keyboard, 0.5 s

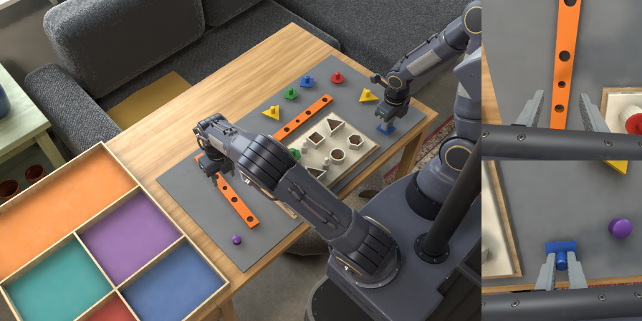R 390 1198 985, 0 100 0, 76 0 65, 15. L -137 1152 776, 1 100 0, 82 0 57, 50. Base. Camera 1233, -6 81 59, 100 7 0

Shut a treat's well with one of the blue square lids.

R> r31 w1 x5
